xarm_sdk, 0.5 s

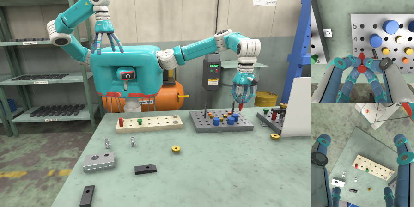R 353 39 322, 0 0 -100, 0 100 0, 126, tips 0 -73 123, 72 0 123, 0 72 123, -72 0 123. L 351 635 105, 0 0 -100, 85 -53 0, 10, tips 0 11 123, 12 0 122, 0 -12 123, -11 0 123. Base. Camera 1156 452 395, -91 -22 -36, -22 97 -4
right.set_servo_cartesian([352.5, 39.5, 321.9, -180.0, -0.1, 180.0])
right.set_gripper_position(850)
right.move_thumb(0.0, -72.5, 123.2)
right.move_index(72.4, 0.0, 123.3)
right.move_middle(0.0, 72.4, 123.3)
right.move_ring(-72.4, 0.0, 123.3)
left.set_servo_cartesian([351.3, 635.4, 104.8, -179.9, -0.1, 58.2])
left.set_gripper_position(67)
left.move_thumb(0.0, 10.9, 122.6)
left.move_index(11.9, 0.0, 122.2)
left.move_middle(0.0, -12.4, 122.7)
left.move_ring(-11.5, 0.0, 122.5)
base.move(0.0, 0.0, 0.0)

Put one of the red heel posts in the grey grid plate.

right.set_servo_cartesian([352.4, 39.4, 321.9, -180.0, 0.0, 180.0])
left.set_servo_cartesian([350.7, 635.3, 83.4, -180.0, -0.1, 58.3])
left.set_gripper_position(0)
left.move_thumb(0.0, -3.7, 113.9)
left.move_index(-8.9, 0.0, 109.1)
left.move_middle(0.0, 9.3, 109.4)
left.move_ring(9.3, 0.0, 109.4)
